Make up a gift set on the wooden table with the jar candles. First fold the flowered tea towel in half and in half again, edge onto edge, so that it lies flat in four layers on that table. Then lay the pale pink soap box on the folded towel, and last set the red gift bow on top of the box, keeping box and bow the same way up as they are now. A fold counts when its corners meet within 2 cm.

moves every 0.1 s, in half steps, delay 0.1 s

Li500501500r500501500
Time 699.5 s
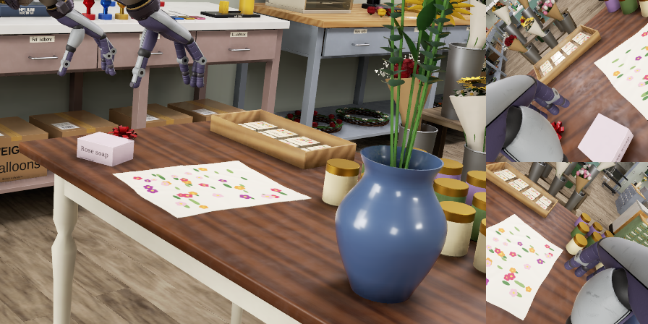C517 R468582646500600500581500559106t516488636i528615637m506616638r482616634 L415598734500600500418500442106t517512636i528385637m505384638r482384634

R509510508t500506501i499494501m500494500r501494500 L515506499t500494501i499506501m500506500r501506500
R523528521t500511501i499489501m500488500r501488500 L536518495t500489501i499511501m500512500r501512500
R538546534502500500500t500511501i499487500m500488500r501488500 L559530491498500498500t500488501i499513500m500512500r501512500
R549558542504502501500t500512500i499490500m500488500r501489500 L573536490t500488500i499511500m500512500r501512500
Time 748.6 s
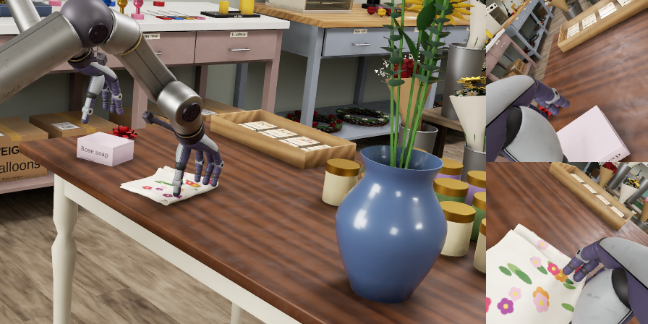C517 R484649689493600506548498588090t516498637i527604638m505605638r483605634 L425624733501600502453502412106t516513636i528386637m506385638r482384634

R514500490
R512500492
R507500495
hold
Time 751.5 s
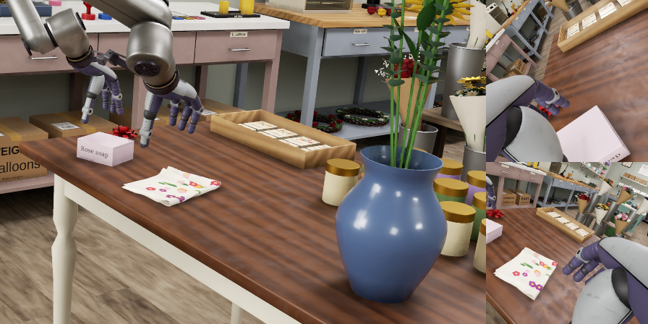C517 R470603631487595528550482585090t516498637i527604638m505605638r483605634 L425624733501600502453502412106t516513636i528386637m506385638r482384634

hold
R503508527502500502500 L505504473501508504500
R506518554 L511506441502514509500
R508526577502500502500 L514510417504520511500
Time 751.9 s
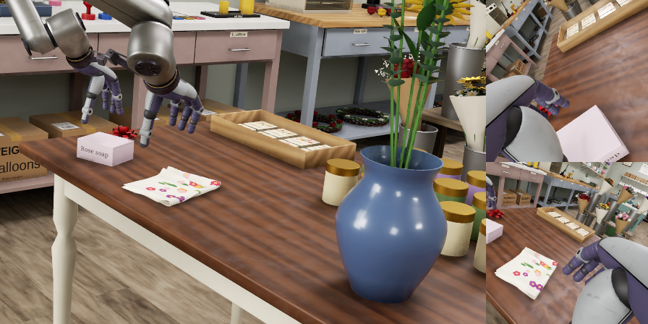C517 R470604633486595528550483585090t516498637i527604638m506605638r483605634 L426625731500600502451502413106t516513636i528386637m506385638r482384634

R509528591502500502500 L514510405506522513500
R511532600504500503500 L517510401508524514500
R510532598504500503500 L517512401506524513500
R510532598504500503500 L517520403504522513500
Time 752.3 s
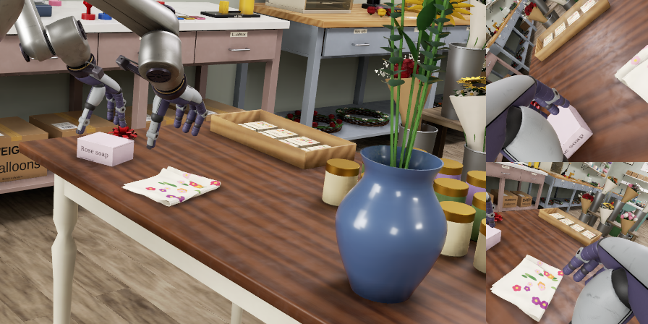C517 R472610652483594529550483585090t516498637i527604638m505605638r483605634 L429627712491599508438501422106t516513636i528386637m505385638r482384634

R511532600504498503500 L516530407504520513500
R509530600 L515548423502514509500
R509530600504500503500 L516564440501510504500
R511532600 L514564458
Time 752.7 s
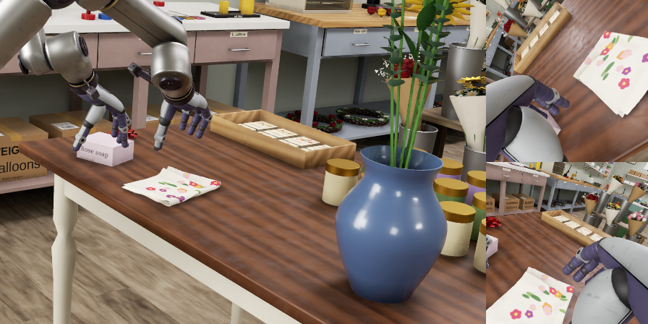C517 R474617673481594530550483585090t516498637i527604638m506605638r483605634 L432633693484598513428497431106t516513636i528386637m506385638r482384634

R512532598504500503500 L511552476
R509532600504500503500 L506530491
R510532598504500503500 L502510498500500500500
R508536597504500503500
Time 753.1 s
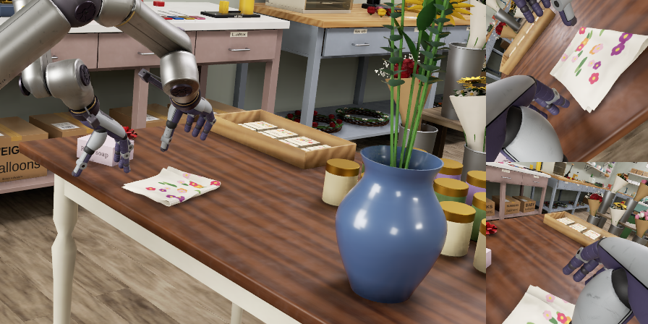C517 R476625698478592531550483585090t516498637i527604638m505605638r483605634 L434644687484598513426497433106t516513636i528386637m505385638r482384634

R507542593504500503500
R495556577
R483568556
R481564533
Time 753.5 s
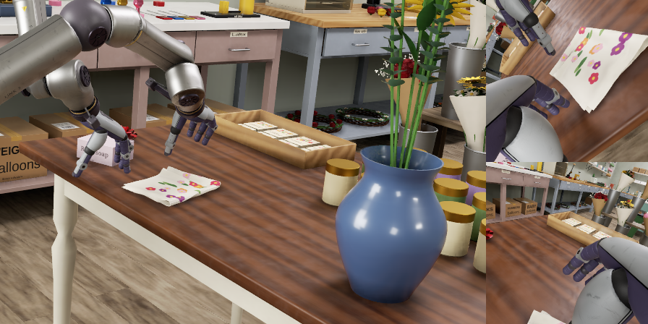C517 R476634715476592532550483585090t516498637i527604638m505605638r483605634 L434644687484598513426497433106t516513636i528386637m505385638r482384634

R484552519
R493524507
hold
hold
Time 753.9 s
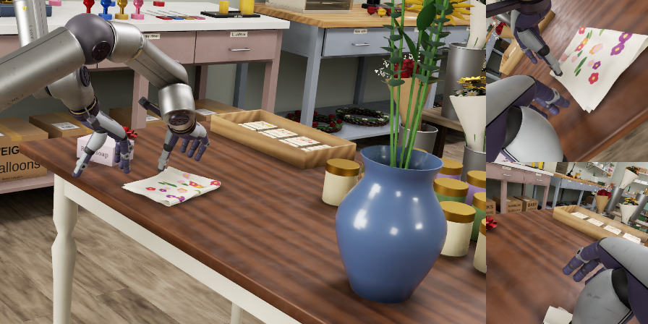C517 R472644720476591533550483585090t516498637i527604638m506605638r483605634 L434644687484598513426497433106t516513636i528386637m506385638r482384634

R500500500
R498502500 L501502496
R496508499 L503510486
R494512497 L506518479
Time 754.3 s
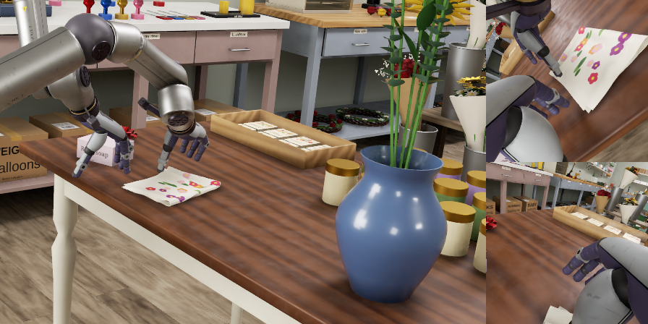C517 R472645720476591533550482585090t516498637i527604638m505605638r483605634 L434645686484598513426497433106t516513636i528386637m505385638r482384634

R496514497 L505522485
R498512500 L501520494
R500510500 L500514500
R500506500
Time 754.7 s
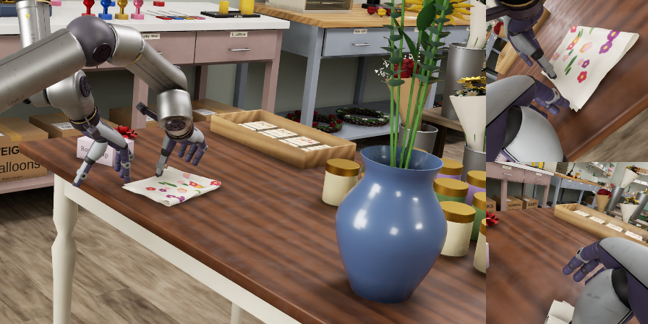C517 R471647719476591533550482585090t516498637i527604638m505605638r483605634 L435649683484598513426497433106t516513636i528386637m505385638r482384634

R500504500 L500504500
R500504500 L500504500
hold
R502502500 L500502500
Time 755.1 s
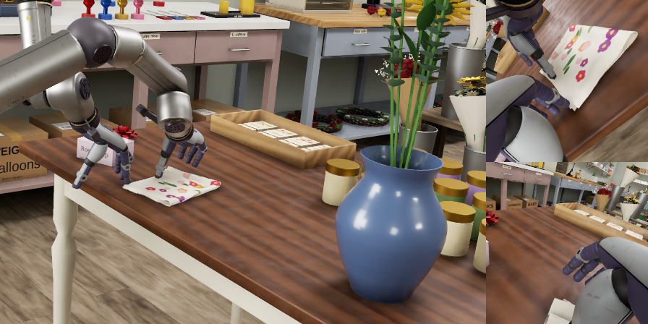C517 R471648719476591533550483585090t516498637i527604638m505605638r483605634 L435650683484598513426497433106t516513636i528386637m505385638r482384634

R504502503 L500504500
R503504505
R505504507 L500502500
R505504507 L500504500
